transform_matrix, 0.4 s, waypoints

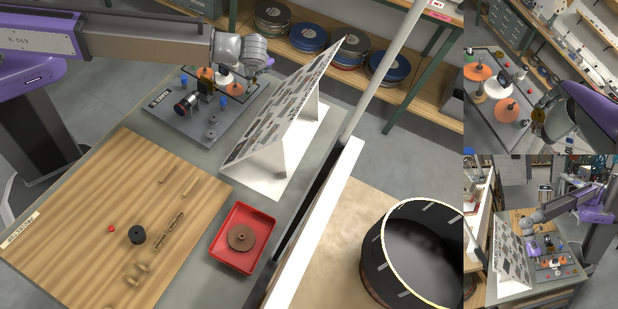R 461 671 93, 0 1 -100, -56 83 0, 22, tips 15 30 121, 24 66 123, 6 67 123, -8 29 64, -17 31 57. Base. Camera 1033 111 842, -42 37 -83, 59 80 6
matrix: -0.827 -0.562 0.001 0.461 -0.562 0.827 0.006 0.671 -0.004 0.004 -1.000 0.093; gripper: 0.022; thumb: 0.015 0.030 0.121; index: 0.024 0.066 0.123; middle: 0.006 0.067 0.123; ring: -0.008 0.029 0.064; little: -0.017 0.031 0.057
base: 0.000 0.000 0.000

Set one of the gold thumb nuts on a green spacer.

matrix: -0.809 -0.588 -0.003 0.463 -0.588 0.809 -0.001 0.663 0.003 0.001 -1.000 0.083; gripper: 0.008; thumb: 0.014 0.038 0.119; index: 0.023 0.064 0.123; middle: 0.006 0.061 0.121; ring: -0.009 0.029 0.063
